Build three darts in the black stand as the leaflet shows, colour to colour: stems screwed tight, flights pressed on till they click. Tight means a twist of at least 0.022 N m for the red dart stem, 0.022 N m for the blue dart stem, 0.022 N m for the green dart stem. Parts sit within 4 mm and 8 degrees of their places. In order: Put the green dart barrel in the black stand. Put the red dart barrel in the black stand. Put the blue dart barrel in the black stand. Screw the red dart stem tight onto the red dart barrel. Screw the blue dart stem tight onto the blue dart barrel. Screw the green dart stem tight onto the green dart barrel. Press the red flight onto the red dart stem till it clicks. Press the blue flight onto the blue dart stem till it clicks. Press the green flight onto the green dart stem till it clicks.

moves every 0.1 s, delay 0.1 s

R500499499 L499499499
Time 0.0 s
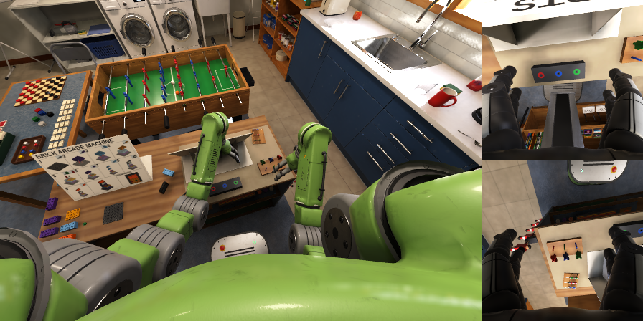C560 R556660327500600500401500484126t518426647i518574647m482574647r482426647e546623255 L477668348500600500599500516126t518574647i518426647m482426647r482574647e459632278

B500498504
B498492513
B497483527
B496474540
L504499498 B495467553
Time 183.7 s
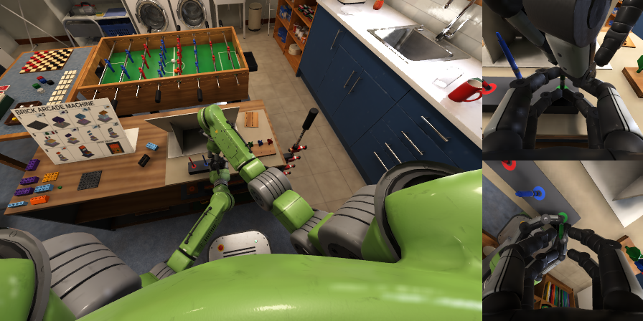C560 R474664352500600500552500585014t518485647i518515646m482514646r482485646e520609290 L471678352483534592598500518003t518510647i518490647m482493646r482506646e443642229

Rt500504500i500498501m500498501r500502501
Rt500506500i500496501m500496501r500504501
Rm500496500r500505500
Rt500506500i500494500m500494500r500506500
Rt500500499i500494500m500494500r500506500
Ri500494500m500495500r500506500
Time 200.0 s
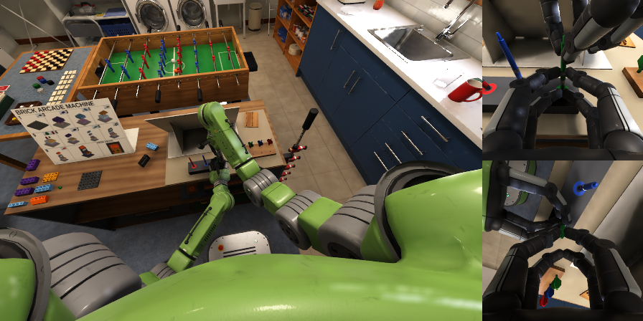C560 R474665356500600500445500584001t518492646i518509647m482506646r482495646e517624296 L471679351483534592598500518003t518510647i518491647m482493646r482506646e443642228

Rt500499500i500501500m500501500r500499500
R500500500500496500500t500499500i500501500m500501500r500499500
R499500502500483500500t500498500i500502500m500502500r500498500
R497499504500465500500t500498500i500502500m500502500r500498500
R496499505500448500500t500495500i500505500m500506500r500493500
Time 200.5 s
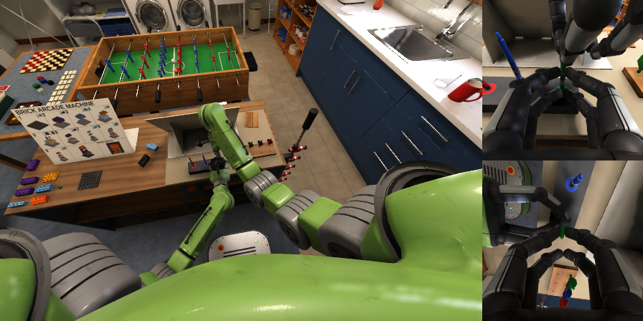C560 R474665356500600500452500588006t518489647i518511647m482508646r482493647e517625295 L471679352483534592598500518003t518509647i518490647m482493646r482506646e443642228

R494499505500440500500m500506500r500493500
R492499503500439500500t500498500
R491499501500438500500
R491499500501438500500
R492499498501438500500
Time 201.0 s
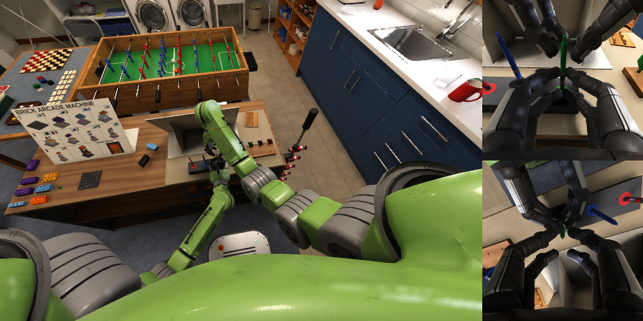C560 R470665358500600500400500501014t518485647i518515647m482514647r482486647e515621297 L471679351483534592598500518003t518509647i518490647m482493646r482506646e443642228

R492499496500439500500
R493499493500439500500
R494499492500438500500
R496499491500438500500
R498499490500438500500
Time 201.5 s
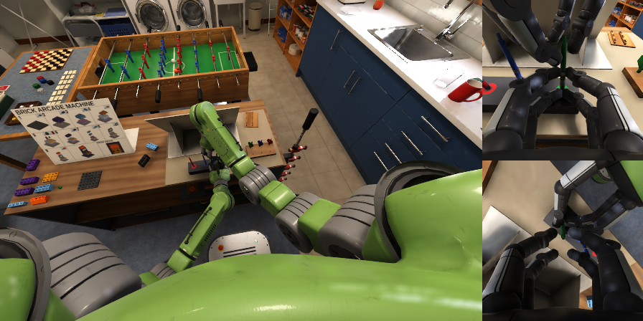C560 R466664356500600500453500412014t518485647i518515647m482515647r482485647e513618296 L471679351483534592598500518003t518509647i518490647m482493646r482506646e443642228

R500499490500438500500
R502499490500439500500
R504499491500439500500
R506500491500439500500
R507500493500438500500e507493492 Le500501500
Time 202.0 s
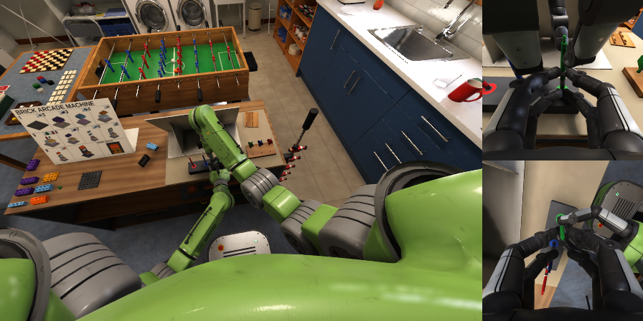C560 R467664351500600500557500418014t518485647i518515647m482515647r482485647e515616293 L471679351483534592598500518003t518509647i518490647m482493646r482506646e443642228

R508499494500438500500
R509499496500438500500
R510499498500438500500
R510500500500439500500
R510499502500439500500
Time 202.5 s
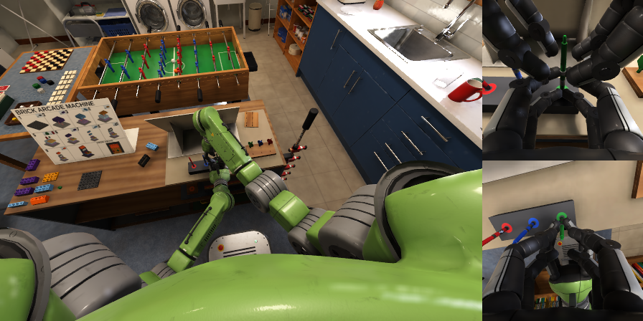C560 R471664349500600500599500514014t518485647i518515647m482515647r482485647e518613290 L471678352483534592598500518003t518509647i518490647m482493646r482506646e443642228

R508499504500439500500
R507499505500443500500
R504499503500463500500
R502499501500485500500
R501500500501497500500
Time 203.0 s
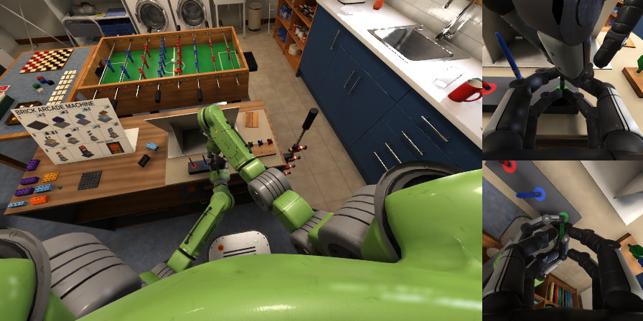C560 R474664351500600500554500584014t518485647i518515647m482515647r482485647e520609290 L471679352483534592598500518003t518509647i518490647m482493646r482506646e443642228

hold
hold
hold
R500499498
R500498498499500500500t500503500i500496500m500497500r500503500
Rt500506500i500494500m500495500r500505500
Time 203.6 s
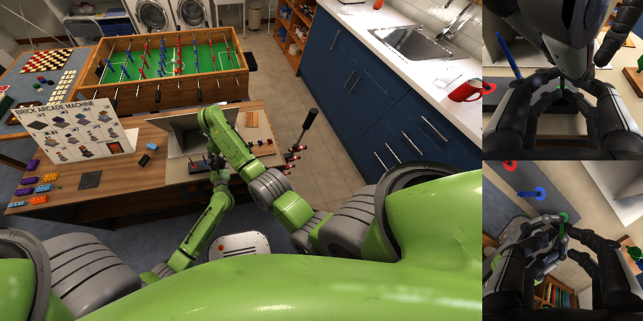C560 R474664351500600500553500585014t518486647i518515647m482515647r482485647e520609289 L471679352483534592598500518003t518509647i518490647m482493646r482506646e443642228

Ri500494500r500505500
Rt500506500i500494500m500495500r500505500
Rt500501500i500494500m500495500r500505500
Ri500499499m500495500r500505500
R500500498500504500500t500504498i500495498m500498499r500502499
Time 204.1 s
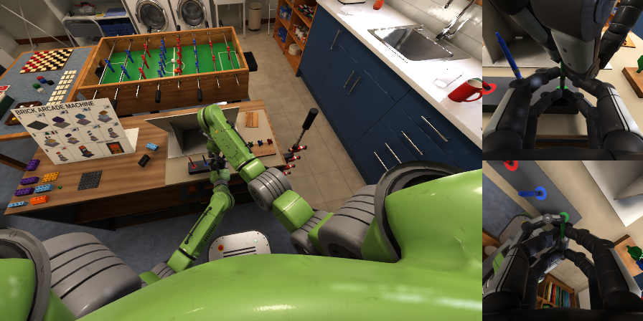C560 R474664351500600500553500585003t518490648i518510648m482508647r482492647e520609290 L471679352483534592598500518003t518509647i518490647m482493646r482506646e443642228

R498500496500525500500t500508497i500491496m500494497r500506497
R495500494500548500500t500511495i500486494m500490494r500511494 Lt500493497i501507498
R493499494500560500500i500486494m500490495
R492499495500563500500
R491499498500563500500
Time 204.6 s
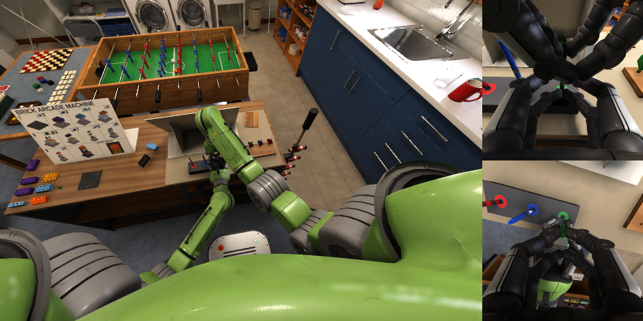C560 R472664349500600500594500534001t518492647i518509647m482506645r482494646e519611289 L471678352483534592598500518003t518509647i518490647m482493646r482506646e443642228

R491499500500563500500
R492499502500563500500
R492499503500563500500
R493499505500563500500
R495499507500564500500
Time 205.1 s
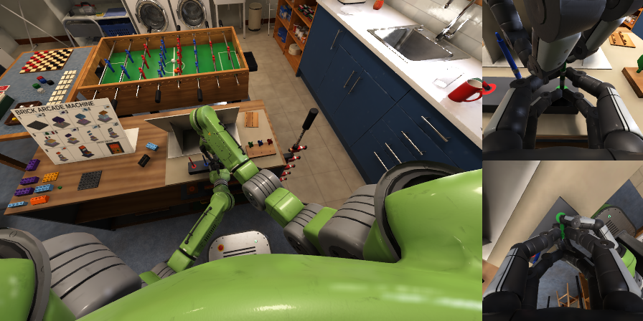C560 R467664350500600500572500430001t518492647i518509647m482506645r482494646e516615291 L471678352483534592598500518003t518509647i518490647m482493646r482506646e443642228

R497499508500563500500 Lt500495498i501506498m500503499r500497499
R499499509500563500500 Li501506498
R501499509500563500500 Li501506498
R504499508500563500500 Li501506497r500496498
R506499507500563500500
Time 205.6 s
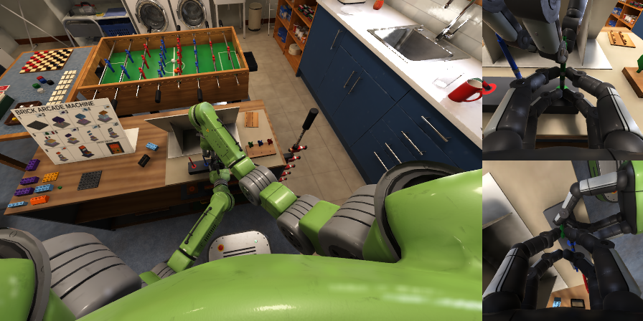C560 R466664355500600500468500405001t518492647i518509647m482506645r482494646e513617295 L471678351483534592598500518003t518509647i518490647m482493646r482506646e443642228

R507499506500564500500
R508499505500563500500
R509499503500563500500
R510499501500563500500
R510499499500563500500
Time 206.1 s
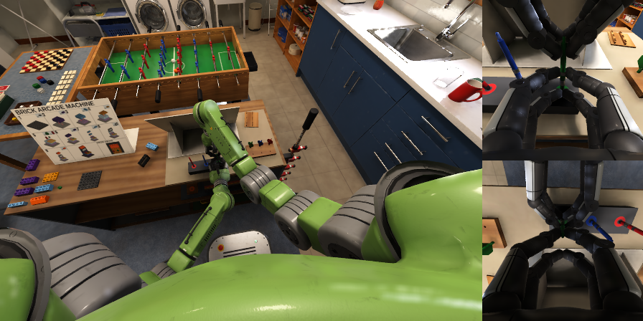C560 R470664358500600500401500488001t518492647i518509647m482506645r482494646e514620297 L471679351483535592598500518003t518509647i518490647m482493646r482506646e443642228

R510499496499563500500
R509499494499563500500
R508499493500563500500
R506499493500559499500
R504499495500538500500
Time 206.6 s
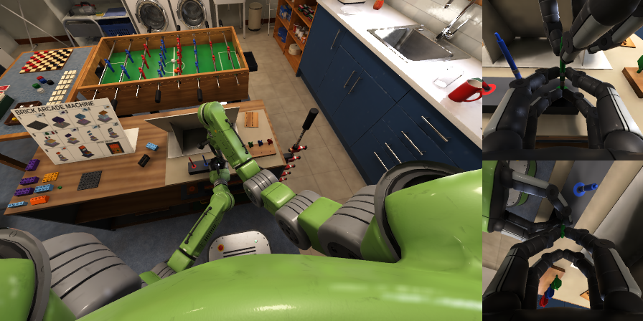C560 R474664356500600500445499584001t518492647i518509647m482506645r482494646e517624296 L471678352483535592598500518002t518508647i518490647m482493646r482506646e443642228

R502499497500515500500 Li501507497m500504498r500496498
Lt500495498i501508497r500495498
Li501508497m500505498
R500499500500500500500t500507498i500489496m500493497r500507497 Lt500496498i501506498m500503498r500496498
R500499499500501500500t500502499i500496499m500498499r500502499 Lt500499499i500502499m500501499r500499499
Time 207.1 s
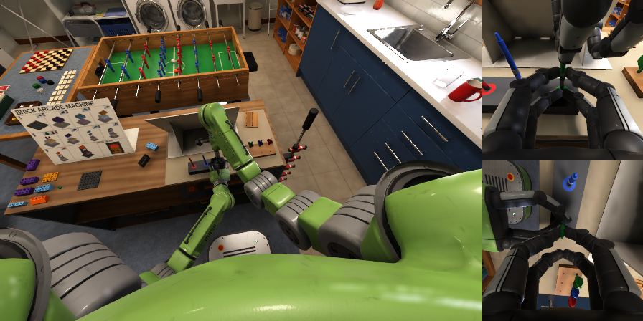C560 R475664355500600500466500594001t518492647i518509647m482506645r482494646e517625295 L471679352483535592598500518002t518509647i518490647m482493646r482506646e443642228

R500499499500500500500t500499500i500501500m500501500r500499500 Lt500501500i500499500m500499500r500501500
R500500500500493500500i500502500m500501500r500499500 L501499497t500501500i500498500m500499500r500502500
R500500502500483500500t500499500i500502500m500502500r500498500 Lt500499500i500502500m500501501r500499501
R498500504500466500500t500498500i500503500m500502500r500498500 L501498498m500503501r500497501
R496500505500451500500t500495499i500506499m500505500r500494500 Li500502499
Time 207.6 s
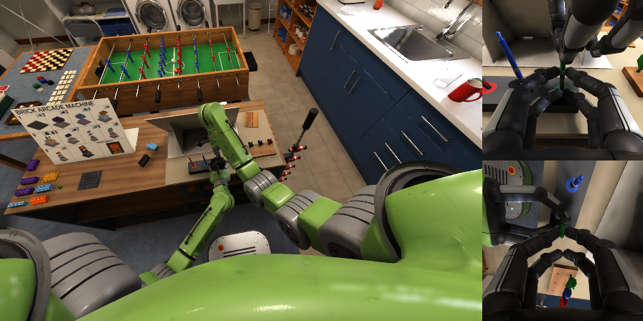C560 R474664356500600500452500588005t518489647i518511648m482508646r482492646e517624295 L471678351483535592598500518006t518510647i518489648m482492646r482508647e443642228

R494500504500443500500i500505499m500506500r500494500 Lt500491496i500512494m500509495r500491495
R493500503500441500500i500503499 Lt500484492i500522488m500519489r500481488
R492499502500441501500m500503501 Lt500478488i500530482m500527482r500473482
R492499500500445501500m500502501r500498501 Li500529483m500525484r500474484
R495499499500464500500 Lm500525484
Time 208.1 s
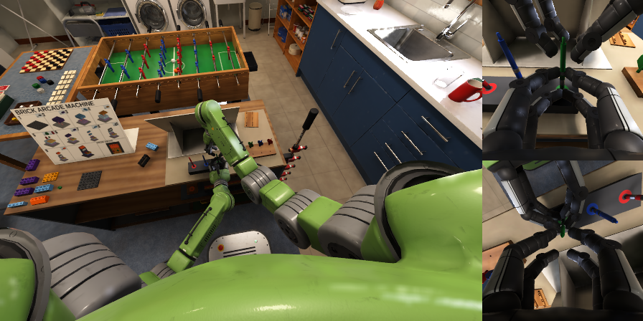C560 R471665358500600499400500506015t518485646i518515646m482514646r482486646e515621297 L471678351483535592598500518001t518508646i518491646m482495645r482505645e443642228

R498499499501484500500
hold
hold
R501500498
R500501497t500502500i500498500m500497500r500504500
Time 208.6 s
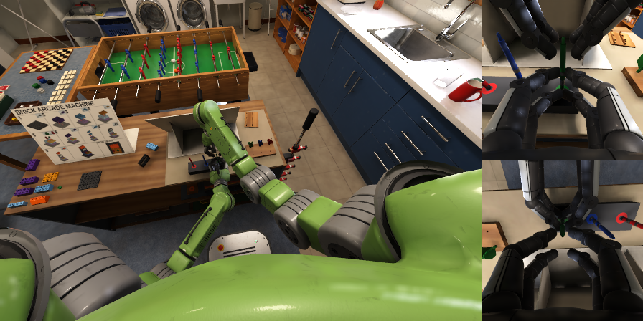C560 R469665358500600500402500483015t518485646i518515646m482515647r482485647e514620297 L471678351483535592598500518001t518508646i518491646m482495645r482505645e443642228

Rt500504500i500495500m500495500r500506500
Rt500504500m500495500
Rt500504500i500495500m500495500r500506499
Rt500504500i500495500m500495500r500506499
Rt500504500i500495500m500495500r500505500
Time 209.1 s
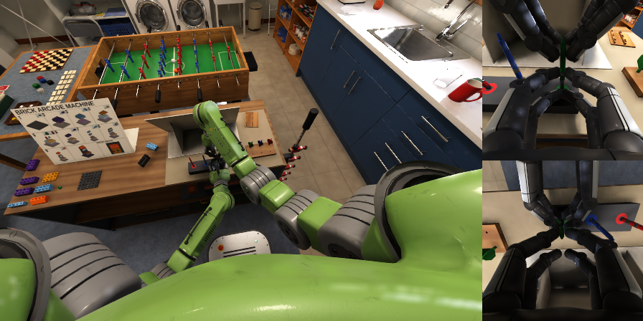C560 R469665357500600500401500483005t518489646i518510647m482509647r482491647e514620297 L471678351483535592598500518001t518508646i518491646m482495645r482505645e443642228

Rt500501500i500499500m500499500r500501500
Rt500506497i500490495m500491495r500508496
R501501499500503500500t500512493i500482490m500482490r500517490
R503501499500516500500t500516492i500477487m500477487r500522487
R505500499500529500500
R507499498500537500500
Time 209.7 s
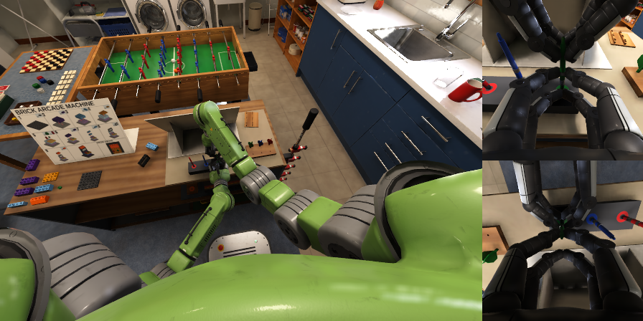C560 R470665357500600500400500491001t518491646i518508646m482506646r482495645e515620297 L471678351483535592598500518001t518508646i518491646m482495645r482505645e443642228

R507500497500539500500
R506500497500539500500
R506500496500539500500
R506500495500539500500
R505500495500537500500
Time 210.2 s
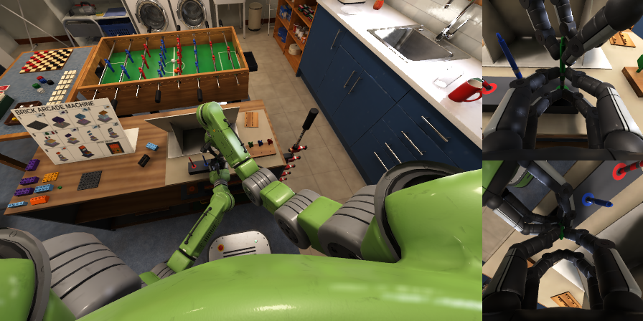C560 R472665357500600500417500556000t517491646i518508646m482505646r482495645e516623296 L471678351483535592598500518001t518508646i518491646m482495645r482505645e443642228

R503500496500524500500
hold
hold
R500500499500500500500
hold
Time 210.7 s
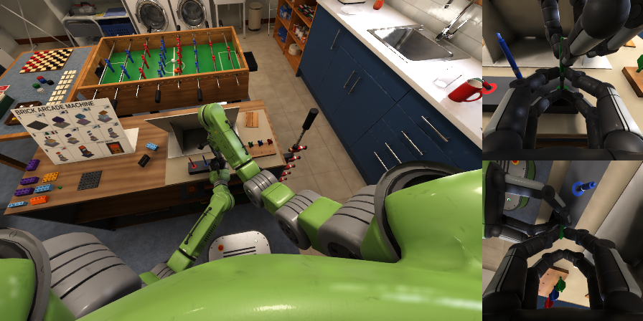C560 R474665356500600500441500581000t517491646i518507645m482505646r482495645e517624295 L471678351483535592598500518001t518507646i518491646m482495645r482505645e443642228

hold
Rt501512495i499484493m500484492r500516492
Rt500504499i500494498m500494498r500506498
R500500499500494500500t500499500i500501500m500501500r500499500
R499500500500485500500t500499500i500501500m500501500r500499500
R497499502501471500500t500498499i500502499m500502499r500498499
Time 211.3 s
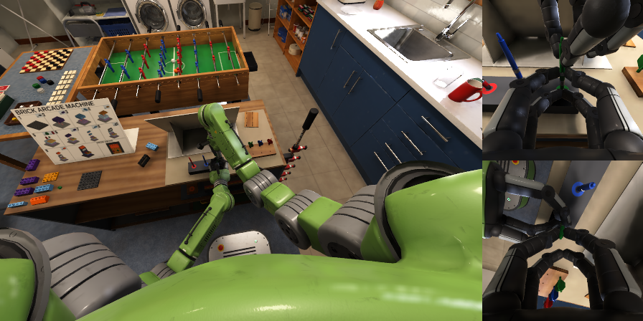C560 R474665356500600500439500580002t517490647i518508646m482507646r482494646e517624295 L471678351483535592598500518001t518507646i518491646m482495645r482505645e443642228

R496498503501460500500t500498499m500502499r500498499
R495498503501454500500t500496500i500503500m500503500r500497500
R494498502500453500500t500497500
R493498500500454500500t500499500m500504500r500495500
R494498499500458500500t501500501i500502501m500504501r500495501
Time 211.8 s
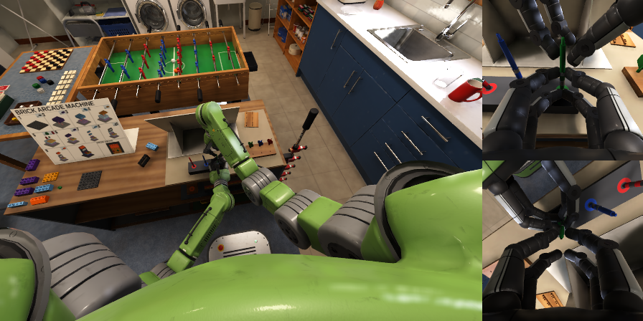C560 R471665357500600500403500524010t517486646i518512646m482510646r482491646e515622297 L471678351483535592598500518000t518507646i518491646m482495645r482505645e443642228

R497498499501473500500i500502501m500504501
R499498499501488500500i500502501r500497501
Rt501499500
Rm500501500
Ri500501500
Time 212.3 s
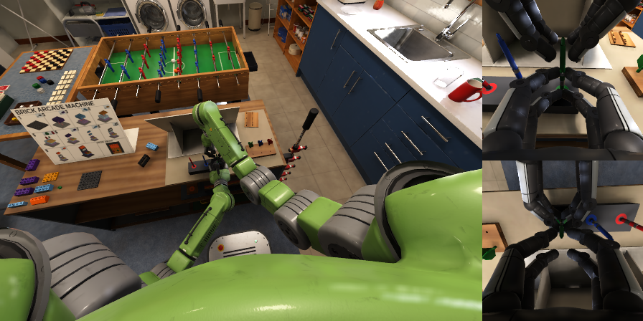C560 R469665357500600500402500482012t518486647i518514647m482514647r482486646e514620297 L471678351483535592598500518000t518507646i518491646m482495645r482505645e443642228

hold
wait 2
R502500499499500500500t500503500i500497500m500497500r500503500
Rt500505500i500495500m500495500r500505500
Rt500505500i500495500m500495500
Rt500505500i500495500m500495500r500505500
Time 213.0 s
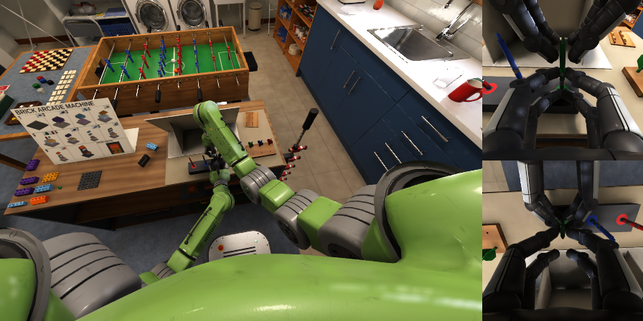C560 R469665357500600499401500483008t519488647i518512647m482512647r482488647e514620297 L471678351483535592598500518000t518507646i518491646m482495645r482505645e443642228

Rt500505500i500494500m500495500r500505500
Rt500501500i500499500m500495500r500505500
Rt500504498i500495497m500496498r500503498
Rt500510495i500486493m500488494r500511494
R501500499500502501500t500516492i500477488m500481489r500519489
R502500499500514501500t500517491i500475487m500479488r500521488
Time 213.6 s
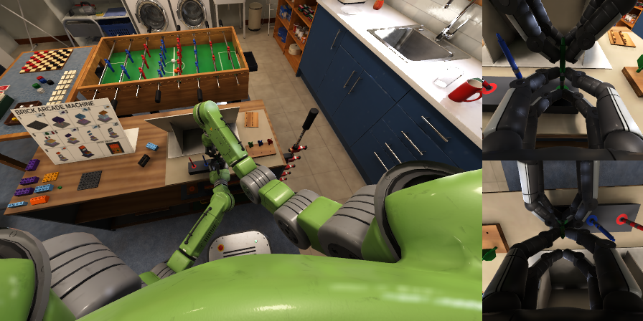C560 R469665357500600499401500483002t519491647i518510647m482506646r482494646e514620297 L471678351483535592598500518000t518507646i518491646m482495645r482505645e443642228

R505500499500527500500
R506500498500534500500
R506500497500536500500
R506500497500536499500
R505500497500535499500
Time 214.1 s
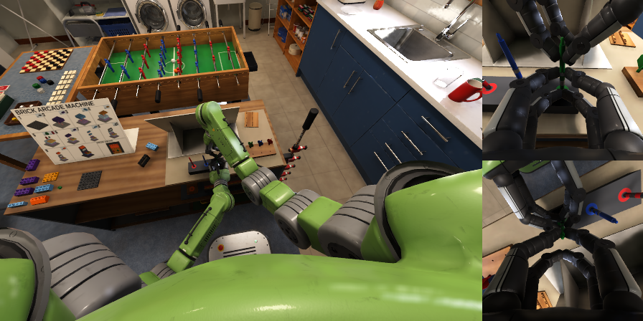C560 R471665357499600500404499527000t518492646i518509646m482505645r482495645e516622297 L471678351483535592598500518000t518507646i518491646m482495645r482505645e443642228

R505500496500535500500
R505500495500533500500
R503500497500522500500
hold
R501500499
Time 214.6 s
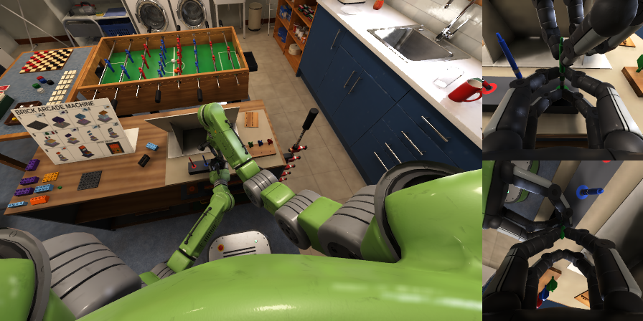C560 R473665356500600500433500574000t518492646i518508646m482505645r482495645e517624296 L471678351483535592598500518000t518507646i518491646m482494645r482505645e443642228

hold
Rt501512494i499482491m500484492r500516492 Lt500485492i500523488m500520489r500481489
Rt500504499i500494498m500494498r500505498 L501499498t500495498i500508497m500507497r500493497
R500499499t500499500i500501500m500501500r500499500 L501499497t500501500i500499500m500499500r500501500
R500496499t500499500i500501500m500501500r500499500 L501498495t500501500m500499500r500501500
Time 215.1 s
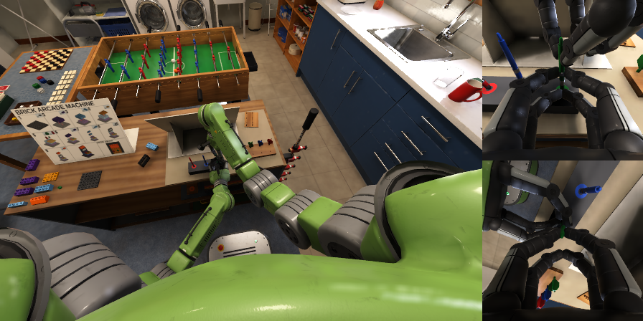C560 R474665356500600500433500575001t518492646i518509646m482505646r482494645e517624296 L471678351483535592598500518001t518507646i518490647m482494645r482505645e443642228

R501493499t500498500i500502500m500502500r500499500 L501497493t500502500i500499499m500498500r500501500
R503488500t500498499m500502499r500498499 L501494488t500502499i500499499r500502499
R506484502500501500500t500494500i500505500m500506500r500494500 L499491481t500505499i500495499m500494500r500506500
R514485508500504500500t500493500i500506500m500509501r500492501 L493488475t500508500i500494500m500492500r500510500
R523489515500506500500t501495500m500508501r500492501 L487485471m500492501r500509501
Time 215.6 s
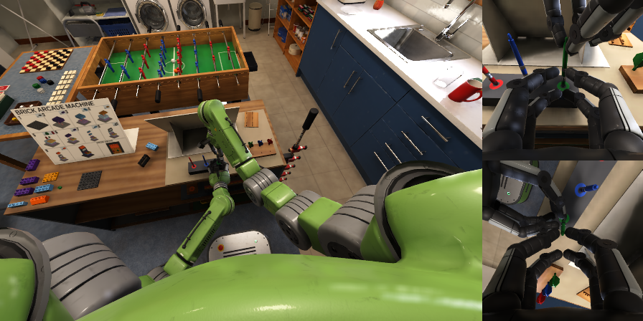C560 R474661356500600500434500575008t518488646i518512647m482509645r482491645e517623296 L471676346483535592598500518009t518511646i518487646m482491646r482508645e440641225

R534497522500508500500r500495501 L482484472m500494501
R542503527500509500500 L481485475r500503501
R547507530500510500500m500501500 L485488482
R548507531500511500500m500501500r500499500 L491492488
R548508530501511499500 L496496494
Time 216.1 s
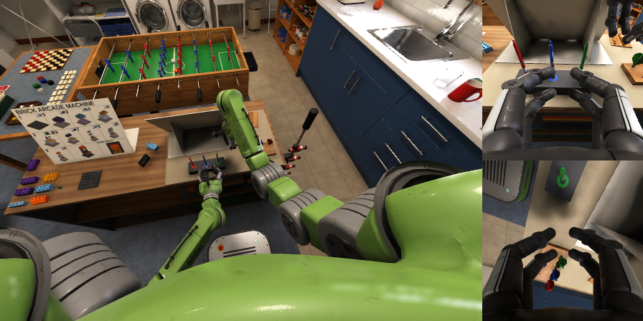C560 R492660368499600499445500584018t519483646i518517647m482517646r482483646e524621302 L463669334483535592598500518020t518518646i518482647m482483647r482517646e432637212

R547508529501511499500
R548507527501511500500
R549507525501511500500
R550507519501510500500
R551507512500510500500
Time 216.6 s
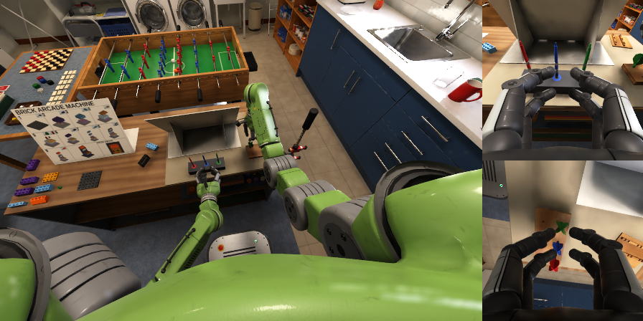C560 R516665383499600499463500593018t519483646i518517647m482517646r482483646e534620310 L461668332483535592598500518020t518518646i518482647m482482647r482518647e431636210

R551508505500510499500 L500499499
R549509500501510499500
R540510499501508499500
R529510499500505500500
R516508499500503500500
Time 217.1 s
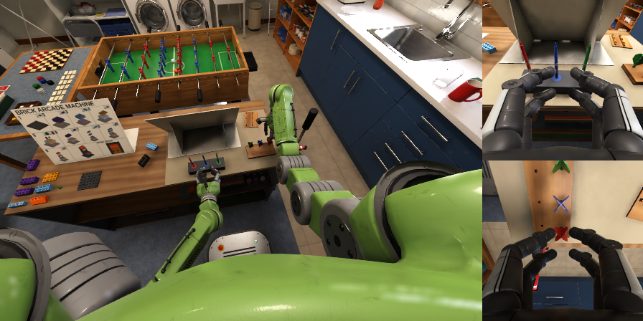C560 R541670386500600500479500598018t519483646i518517647m482517646r482483646e544621311 L461668332483534592598500518020t518518646i518482647m482482647r482518647e430636210

R506506498
R501503499
hold
hold
hold
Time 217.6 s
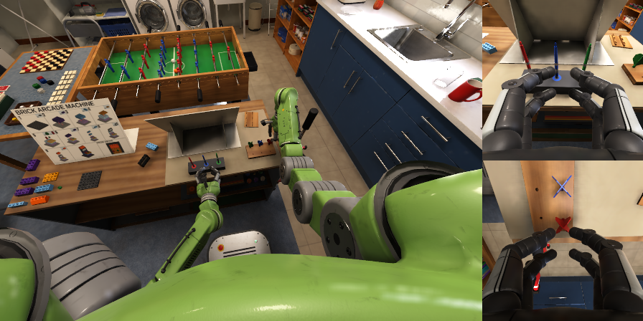C560 R545673386500600500481500598018t519483646i518517647m482517646r482483646e546622310 L461668332483534592598500518020t518518646i518482647m482482647r482518647e430636210

hold
hold
R499500498
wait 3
R500503500
R499507500
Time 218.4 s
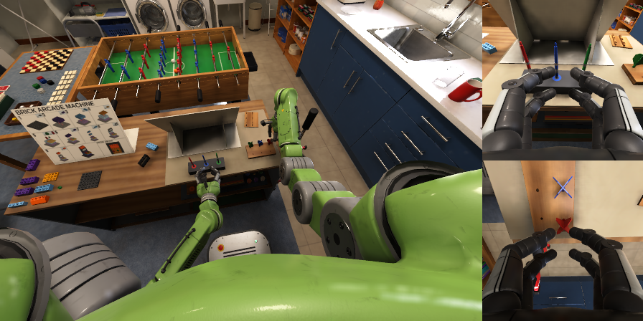C560 R545673386500600500481500598018t519483646i518517647m482517646r482483646e546622310 L461668332483534592598500518020t518518646i518482647m482482647r482518647e430636210

R499511500
R498513500501500499500
R499510500
R500505499
hold
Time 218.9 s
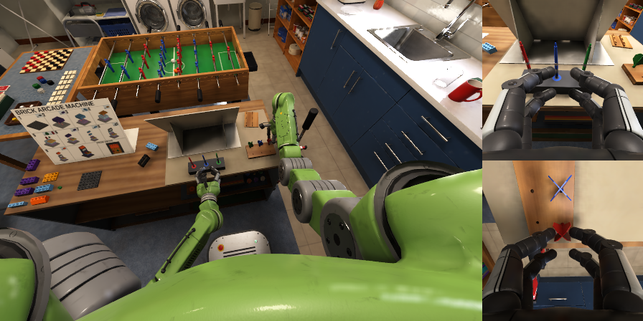C560 R544678387501600500482500598018t519483646i518517647m482517646r482483646e545623310 L461668332483535592598500518020t518518646i518482647m482482647r482518647e430636210

hold
R500499499t500502500i500496499m500498500r500502500
Rt500504500i500494499m500495500r500504500
Ri500495500r500504500
Rt500504500i500496500m500495500r500505500
Rt500504500i500496500m500495500r500505500
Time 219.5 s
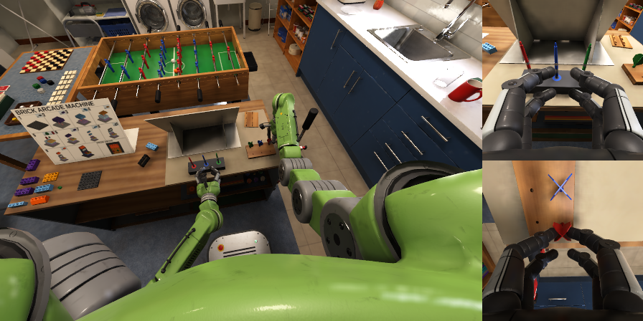C560 R545679387501600500482500598010t519486646i518513646m482514647r482486646e545623310 L461668332483534592598500518020t518518646i518482647m482482647r482518647e430636210

Rt500504500i500495500m500495500r500505500
Rt500502500i500498500m500495500r500505500
R500497499t500499500i500500499m500495500r500505500
R500495499i500500499m500495500r500505500
R500489499t500503499i500494498m500497498r500503498
